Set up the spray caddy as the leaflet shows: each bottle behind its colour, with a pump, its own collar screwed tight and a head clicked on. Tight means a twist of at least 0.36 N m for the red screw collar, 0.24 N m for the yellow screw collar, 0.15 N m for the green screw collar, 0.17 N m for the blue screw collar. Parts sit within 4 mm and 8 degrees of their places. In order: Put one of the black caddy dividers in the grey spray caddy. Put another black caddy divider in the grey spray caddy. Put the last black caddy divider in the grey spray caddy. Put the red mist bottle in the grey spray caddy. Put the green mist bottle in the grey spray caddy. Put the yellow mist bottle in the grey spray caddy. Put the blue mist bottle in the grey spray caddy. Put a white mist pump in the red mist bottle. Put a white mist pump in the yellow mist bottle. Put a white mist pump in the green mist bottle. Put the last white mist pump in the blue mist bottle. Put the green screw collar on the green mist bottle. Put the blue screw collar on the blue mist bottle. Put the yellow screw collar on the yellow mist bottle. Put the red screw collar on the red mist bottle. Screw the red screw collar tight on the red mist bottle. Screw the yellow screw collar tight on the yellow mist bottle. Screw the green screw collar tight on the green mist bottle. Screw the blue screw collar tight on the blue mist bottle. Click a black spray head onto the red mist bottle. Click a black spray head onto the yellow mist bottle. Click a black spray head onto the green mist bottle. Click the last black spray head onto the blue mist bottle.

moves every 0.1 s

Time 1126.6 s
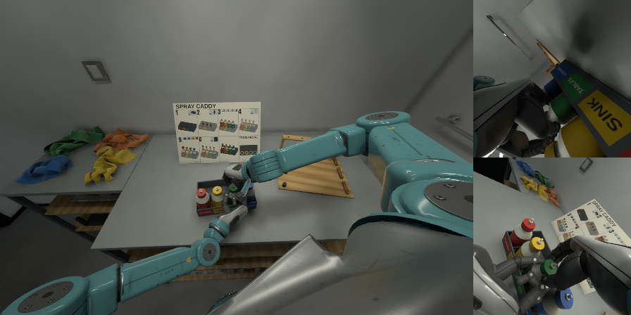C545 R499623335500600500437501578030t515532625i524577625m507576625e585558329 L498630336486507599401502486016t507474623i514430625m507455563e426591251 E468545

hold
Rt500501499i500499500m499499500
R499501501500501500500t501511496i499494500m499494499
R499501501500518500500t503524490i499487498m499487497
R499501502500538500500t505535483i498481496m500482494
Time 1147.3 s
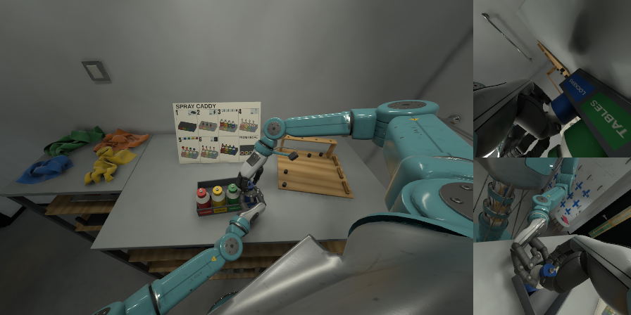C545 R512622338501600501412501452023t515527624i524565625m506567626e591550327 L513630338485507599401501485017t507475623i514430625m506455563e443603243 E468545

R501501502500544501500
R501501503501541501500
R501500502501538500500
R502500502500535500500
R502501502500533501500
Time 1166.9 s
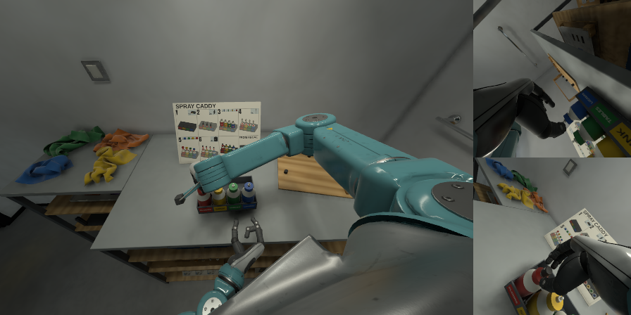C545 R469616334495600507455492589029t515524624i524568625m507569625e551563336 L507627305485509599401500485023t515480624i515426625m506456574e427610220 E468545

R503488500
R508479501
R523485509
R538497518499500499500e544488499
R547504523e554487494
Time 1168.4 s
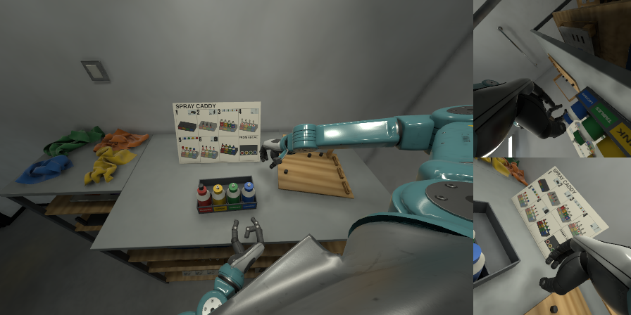C545 R535619365499600503455497589029t515525624i524568625m507569625e608546313 L507626305485509599401500485023t515480624i515426625m506456574e427610220 E468545

R549508524
R549508525499500499500
R547510524
R538522519499500500500
R527535514
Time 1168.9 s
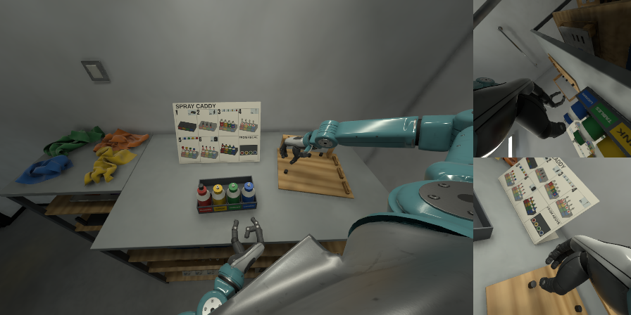C545 R559627376499600500455499589029t515525624i524568625m507569625e612543307 L507626305485509599401500485023t515480624i515426625m506456574e427610221 E468545

R514537507
R505530502
R501516500
R500505500
hold
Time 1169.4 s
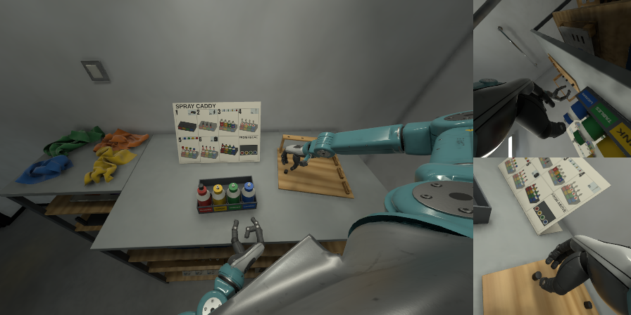C545 R561638377499600501454499589029t515525624i524568625m507569625e609547311 L507626305485509598401500485023t515480624i515426625m506456574e427610220 E468545

hold
R499508500499501499500
R498516501
R498520501500500499500
R500519500
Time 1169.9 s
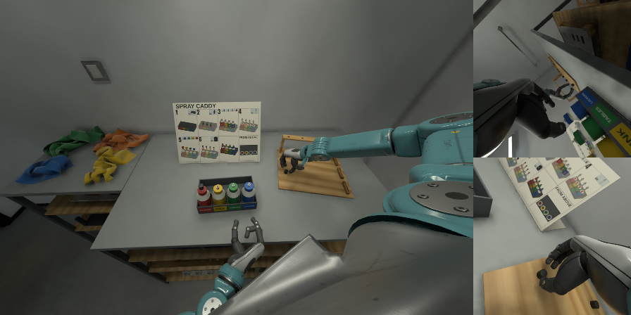C545 R561645378501600500455500589029t515525624i524568625m507569625e607550313 L507627305485509598401500485023t515480624i515426625m506456574e427610220 E468545

R500515500e493505507
R500511500
R499505501
hold
hold
Rt500502500i500497500m500497500
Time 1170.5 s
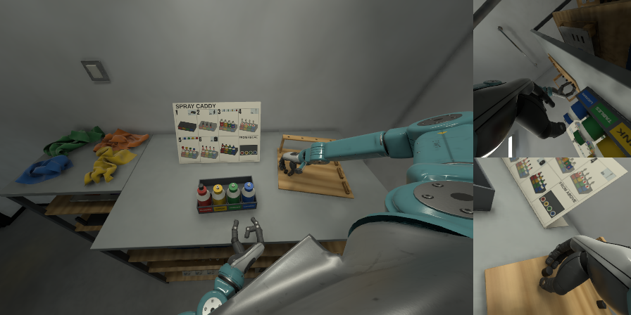C545 R561648378501600500455500589029t515525624i524568625m507569625e605551315 L507626305485509599401500485023t515480624i515426625m506456574e427610220 E468545

Rt500504500i500495500m500495500
Ri500495500m500495500
Rt500504500i500494500m500495500
Rt500503500i500494500m500495500
Rt500503500i500494500m500495500
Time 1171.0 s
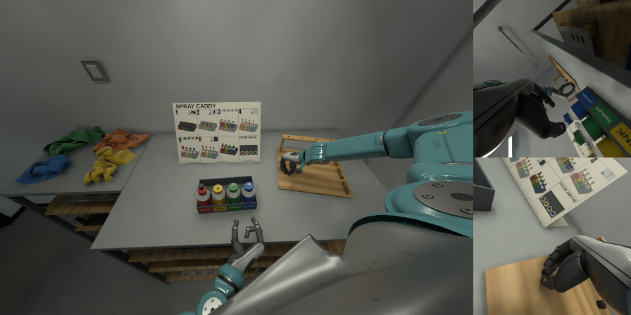C545 R561648378501600500455500589017t515530624i524561626m507562625e605551315 L507627305485509599401500485023t515480624i515426625m506456574e427610220 E468545

Rt500503501i499494500m500495500
Rt500503500i499494500m500495500
Rt500499500i500499500m500497500
Rt501507498i499496498m500497498
Rt502514496i499493497m499495497
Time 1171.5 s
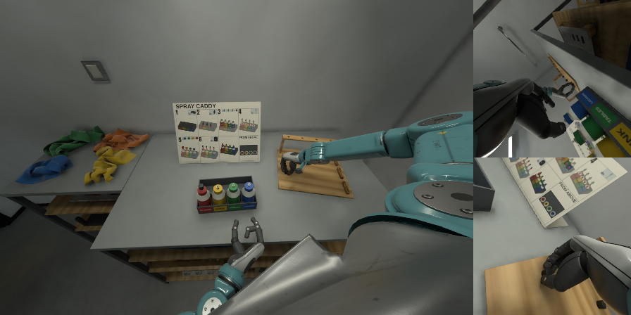C545 R561648378501600500455500589012t515530625i524557626m507557626e605551315 L507627305485509599401500485023t515480624i515426625m506456574e427610220 E468545

Rt502518495i498492497m499494497
Rt501513496i499494498m499496498
R500499500t501513496i498493498m500495498
R496489498
R490479495i498492497
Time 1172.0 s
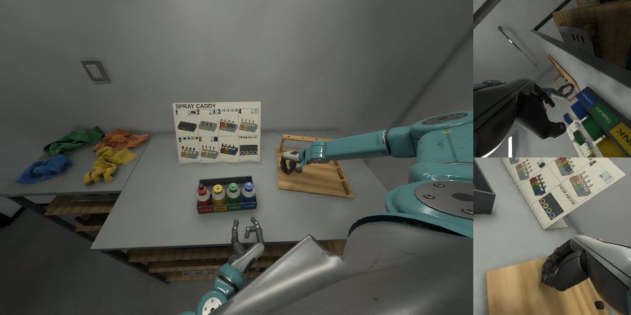C545 R560647377501600500455500589010t515533624i524557626m506557625e606551314 L507627305485509598401500485023t515480624i515426625m506456574e427610220 E468545

R478476488
R465478480
R459479477
R458480477t501514496i498492497m500493497
R457480477t502516495i498491497
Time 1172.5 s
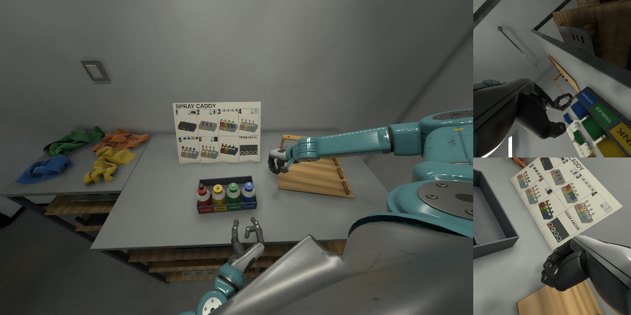C545 R540633366501600500455500589009t515532624i524556626m507557625e607548314 L507627305485509599401500485023t515480624i515426625m506456574e427610220 E468545

R457480476t502518494i498490496m499491496
R458480476
R458480476m499492496
R458480476e479505518
R457480476
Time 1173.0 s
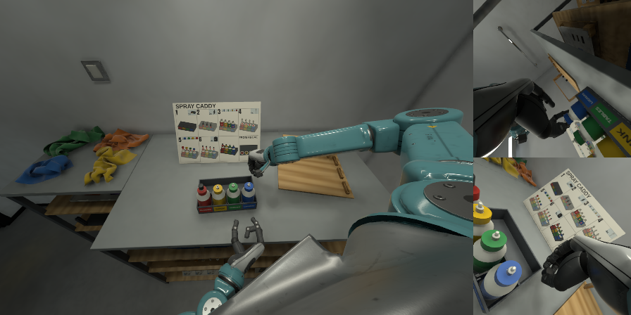C545 R517622353501600500455500589009t515532624i524556625m506557625e599551321 L507626305485509598401500485023t515480624i515426625m506456574e427610220 E468545

R457480477
R458480476
R458479476
R458480476e457504520
R458480477e453501519
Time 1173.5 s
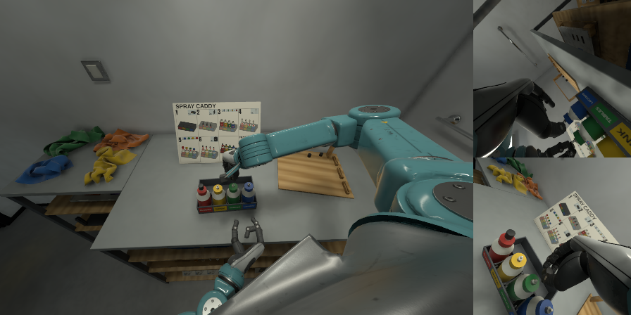C545 R496612342501600500455500589009t515532624i524556625m506557625e579555332 L507627305485509598401500485023t515480624i515426625m506456574e427610220 E468545

R460484478e453502515
R471497484t502516495i498492497m500494497
R485510491t502518494i498491497m500493497
R495511496
R499505499t502513496i498494498m500495498
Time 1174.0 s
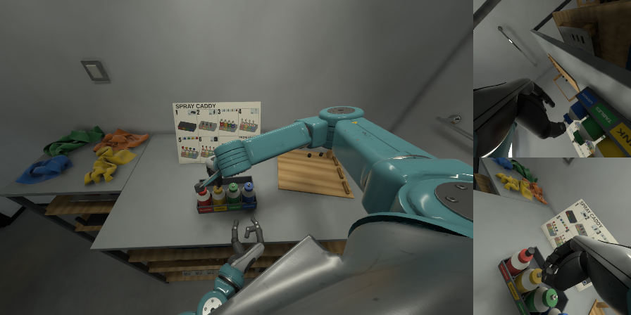C545 R483611334501600500455500589009t515533624i525556626m506557625e564558336 L507627305485509598401500485023t515480624i515426625m506456574e427610220 E468545

hold
Ri498493497
hold
R500502501500500502500
R499505502500500504500
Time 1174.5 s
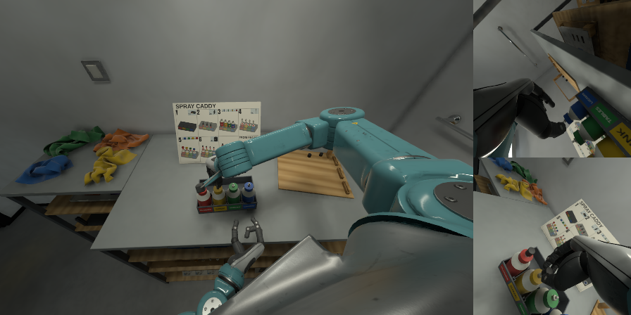C545 R483612335499600500455499589009t515532624i525556625m506557625e565559336 L507627305485509599401500485023t515480624i515426625m506456574e427610220 E468545

R500507502
R500508501
R500508500
R500509500
R501510500t502515495m500494497
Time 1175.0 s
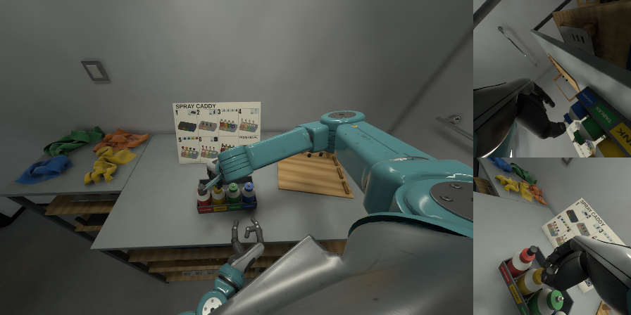C545 R483615335497600500455498589009t515532624i525556625m506557625e566561335 L507627305485509599401500485023t515480624i515426625m506456574e427610221 E468545

R501511500t502517495i497492497m500493497
Rt502518494i497491497
hold
R501504499
R501501499m499492497
R501499499
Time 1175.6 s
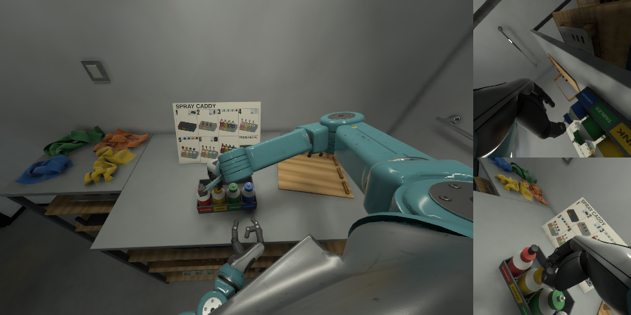C545 R483617335497600500455498589009t515533624i524556626m507557625e566561335 L507627305485509599401500485023t515480624i515426625m506456574e427610220 E468545

R501498500
R500498500
hold
hold
R500499500
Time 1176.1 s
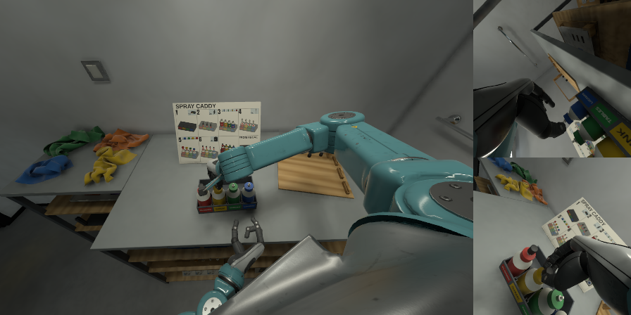C545 R483616335497600500455499589009t515533624i524556626m506557625e566561335 L507626305485509599401500485023t515480624i515426625m506456574e427610220 E468545

Rt502512496i498493497m499494497
hold
hold
Rt502513496
hold
R501501501
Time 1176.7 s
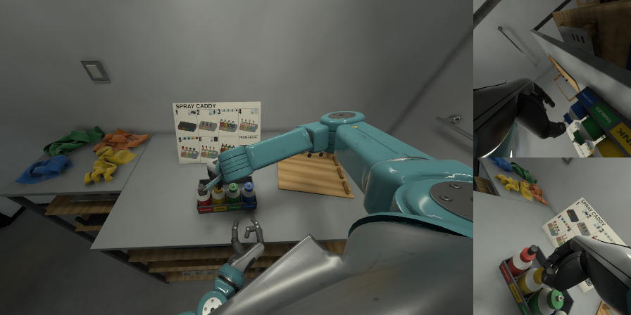C545 R483616335497600500455499589009t515532624i524556625m506557625e566561335 L507627305485509599401500485023t515480624i515426625m506456574e427610220 E468545

R502502501t502512497i499494498m500495498
Rt501505499i500497499m500498499
Rt500499500i500501500m500501500
hold
R500501500t500498500i499502500m500502500
Rt500498500i500502500m500502500
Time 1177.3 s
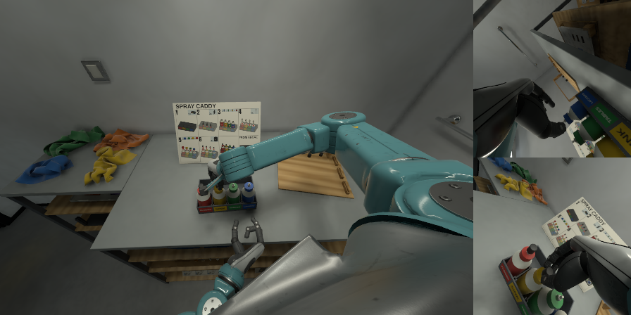C545 R484616335497600500455499589014t515530624i524558626m506559625e566561335 L507627305485509599401500485023t515480624i515426625m506456574e427610220 E468545

Rt500496500i500504500m500504500
Rt500493500i500511500m500510500
Rt500496500i500509500m500508500
hold
R500499500m501501500
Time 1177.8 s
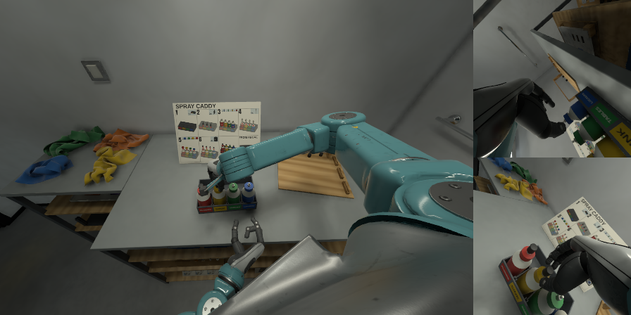C545 R484616335497600500455499589029t515525624i524568626m506568625e566561335 L507627305485509599401500485023t515480624i515426625m506456574e427610220 E468545

R500490500
R500478500e500487504
R500472500e500484504
R500473500e500486503
R500481500
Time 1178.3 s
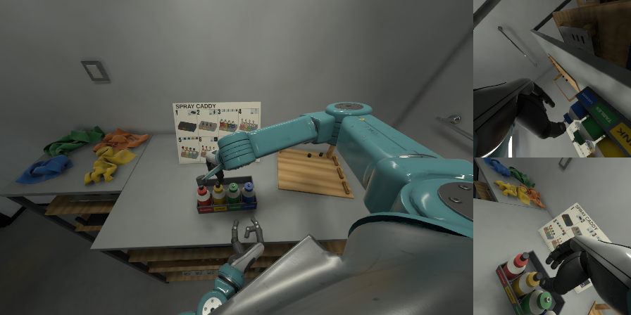C545 R484605335497600500455499589029t515525624i524569626m507568625e566556336 L507627305485509599401500485023t515480624i515426625m506456574e427610220 E468545

R500492500
hold
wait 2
Rt500495501i499507501m499495497
Rt500483502i497520502m498482483
Rt500471500i495529500m499475463
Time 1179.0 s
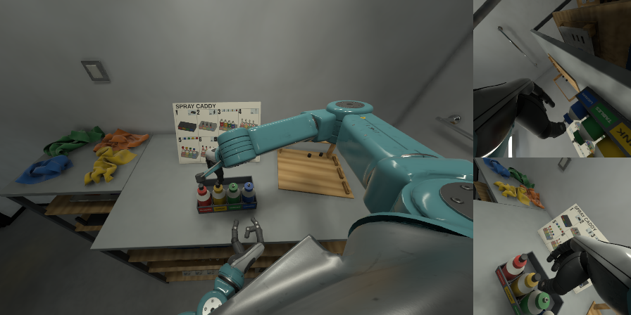C545 R484604335497600500455499589038t515515626i522581628m505556615e566555336 L507627305485509599401500485023t515480624i515426625m506456574e427610220 E468545

Rt501469498i495528498m501481459
Rt501478497i494519496m501495470
Rm501499486
Rt500496499m500499494
Rm500500496
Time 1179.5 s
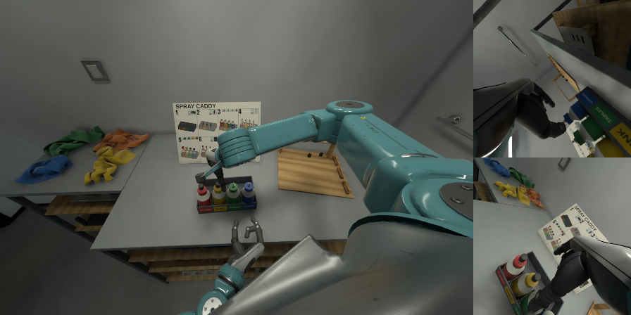C545 R484604335497600500455499589071t515489623i516606624m506543578e566555336 L507627305485509599401500485023t515480624i515426625m506456574e427610220 E468545

R501501502499501501500t500507501i500496501
R505503508497503504500t500511501i500491502m500501498
R511506514495505507500t500512501i500489501
R515509520493508511500t500512500i500487500
R517511523492510513500t500512500i500488500
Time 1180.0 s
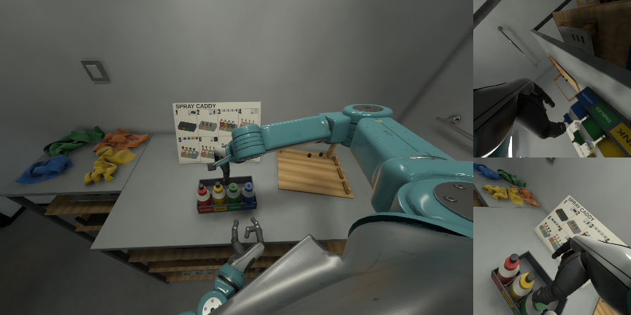C545 R487606341487599494462501593052t516501624i516593625m506544574e576555333 L507627305485509599401500485023t515480624i515426625m506456574e427610220 E468545

R519511524492510513500t500512500i500487500
R520511523492510513500t500514500i500487500
R522512524492510513500t500512500i500488500
R524513526493511513500t500510500i500488500
R529516529494513512500t500508500i500496500
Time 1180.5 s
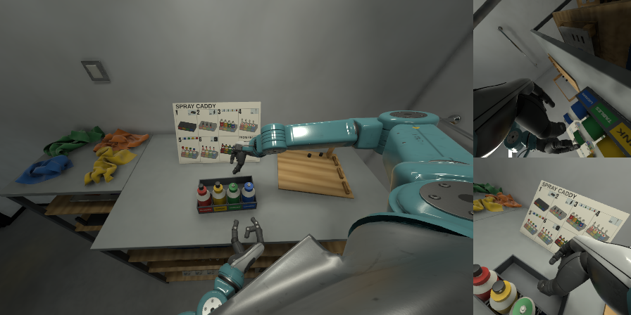C545 R499613355459590484482509598023t515520625i516573625m506544574e593555325 L507627305485509599401500485023t515480624i515426625m506456574e427610220 E468545

R534517532495515511500t500501500i500495500
R537517532496515511500t500502500
R538516530497515510500
R539515529497515509500t499500500i499500500
R541514528497515509500t500503499i500497499
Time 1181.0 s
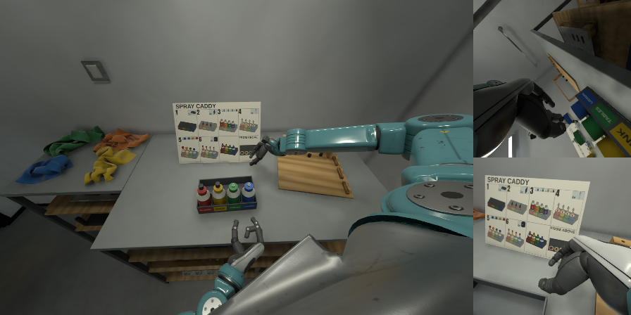C545 R519622372439579492507515599019t515523625i515570625m506544574e603552317 L507627305485509599401500485023t515480624i515426625m506456574e427610220 E468545

R544513526499515507500t501510498i501490498m500500498
R547512525501515504500t500501500i500499500m501500500
R548511523502515503500t500506499i500495499m500500499
R549511521502515503500t499496501i499505501m500500501
R550510520501515503500
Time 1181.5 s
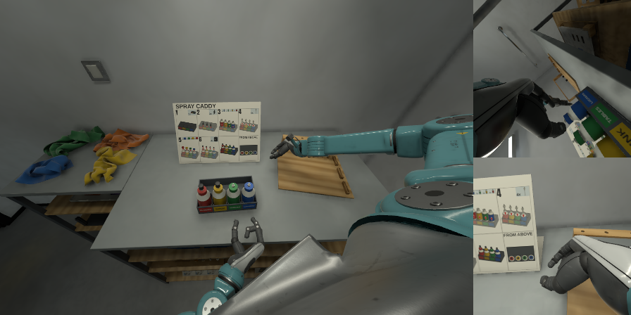C545 R545628385433574511533515593012t515527624i516566625m506543574e608550312 L507627305485509599401500485023t515480624i515426625m506456574e427610220 E468545

R550510519501515503500
R550510517503514502500
R545511513503512500500
R531507509502509500500
R519504505502506500500
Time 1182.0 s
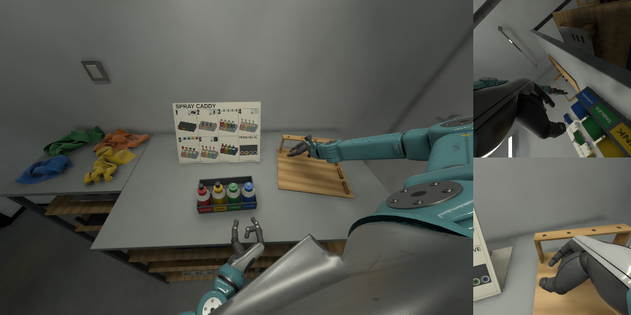C545 R567632393436571528551513585017t515525624i515569625m506544574e610549309 L507627305485509599401500485023t515480624i515426625m506456574e427610220 E468545

R514504503502504499500
R513503503501503499500
R500500500500500500500
hold
hold
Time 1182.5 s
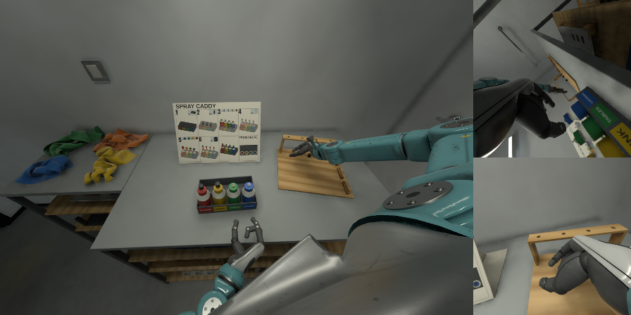C545 R569633393437572530553512584017t515525624i515569625m506544574e610550309 L507627305485509599401500485023t515480624i515426625m506456574e427610220 E468545

hold
hold
R501500500500501500500 L498500500
R509502502499504498500 L490498499
R518504503499508496500 L480496498
R527505505499513495500 L468494498
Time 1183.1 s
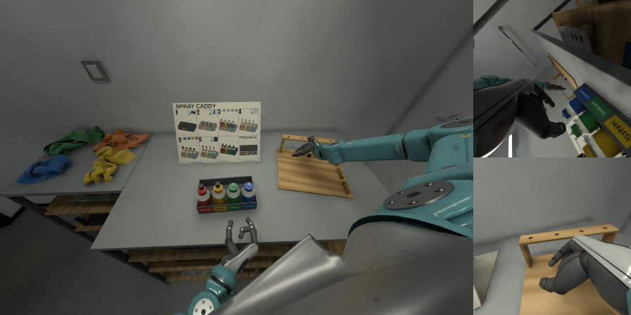C545 R575634394442574534560511579017t515525624i515569625m506544574e610550309 L501626304485509598401500485023t515480624i515426625m506456574e423609219 E468545

R533506506498516493500 L460492497
R534507507498517493500 L456491497
R534508507498517493500 L456491497e465483486
R535508508498517493500 L457491497e467482485
R534507508498516493500 L459492497e472483483
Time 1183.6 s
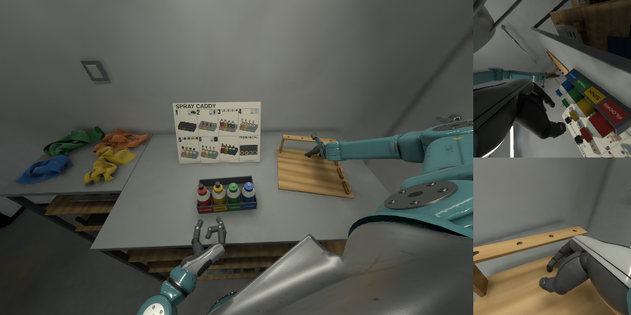C545 R594638399465582546583504556017t515525624i515569625m506544574e609552310 L478621303485509599401500485023t515480624i515426625m506456574e405601212 E468545

R527506506499513494500 L468494497
R520504504499510495500 L477495498
R511502502499506497500 L488497499
hold
hold
hold
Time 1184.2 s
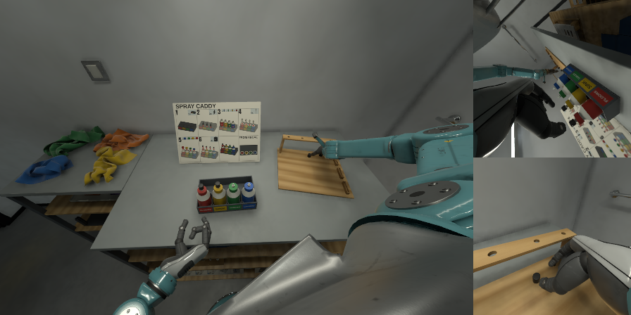C545 R602640400475584548589500545017t515525624i515569625m506544574e607555311 L469619302485509599401500485023t515480624i515426625m506456574e398597206 E468545

R497506504
R495513508501499500500
R494516510
R495516510
R496513508
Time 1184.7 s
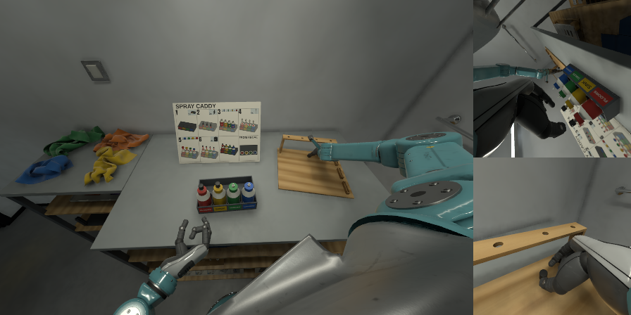C545 R600646404475584549589500546017t515525624i515569625m506544574e603562314 L469619302485509598401500485023t515480624i515426625m506456574e398597206 E468545

R497509505
R499505502
Re498499502
R500500500
Rt500503500i500498500
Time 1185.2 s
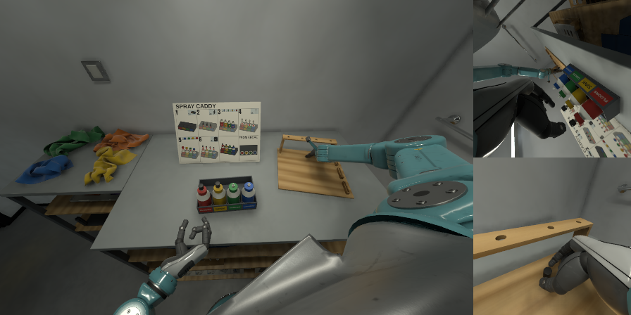C545 R599649406475584549589500546017t515525624i515569625m506544574e600565315 L469619302485509599401500485023t515480624i515426625m506456574e398597206 E468545

Rt500506500i500496500
Ri500496500
Rt500505500i500496500
Rt500504500i500495500
Rt500504500
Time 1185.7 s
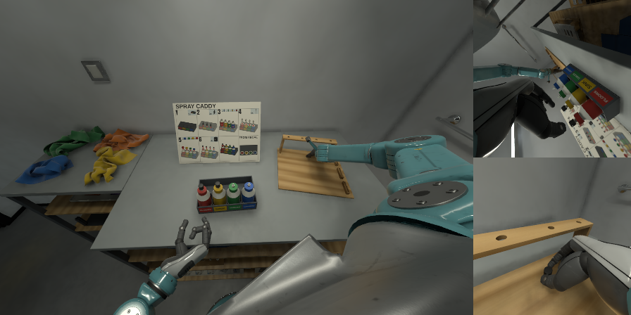C545 R599649406475584549589500546007t515531624i515564625m506544574e600565315 L469619302485509599401500485023t515480624i515426625m506456574e398597206 E468545

Rt500504500i500495500
Rt500502499i500497499
Rt501509497i502491497m500500498
Rt502516494i503485494m500500497
Rt502518494i503483494
Rm500500497
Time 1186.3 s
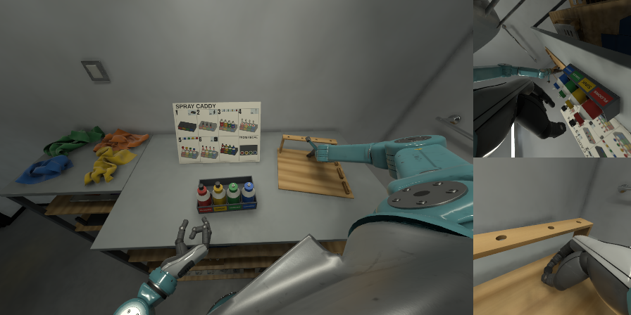C545 R599649406475584549589500546003t516534624i516560625m506544571e600565315 L469619302485509599401500485023t515480624i515426625m506456574e398597206 E468545

Rm500500497
Rm500500497
Rm500500497
hold
R500497498m500500497
R499494496
R499495493m500500497
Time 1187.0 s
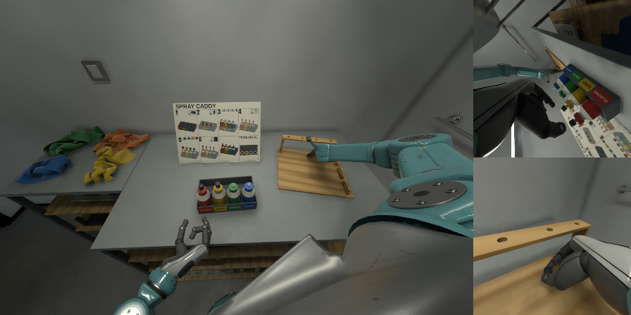C545 R599647404475584549589500546004t516534624i516560625m507544566e602563314 L469619302485509599401500485023t515480624i515426625m506456574e398597206 E468545

R499496492
R499492492
R499484493m500501498
R497475492
R494469491500499500500
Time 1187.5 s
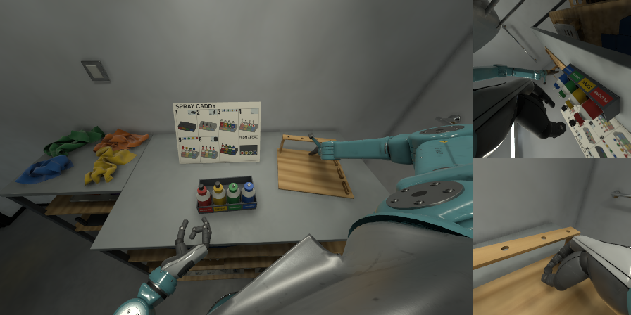C545 R598638400475584549589499546004t516534624i516560625m507545563e606556312 L469619302485509599401500485023t515480624i515426625m506456574e398597206 E468545

R486467488500493500500
R478468485499486500500
R472470482499482500500
R468472480500481501500
R465476479500482501500
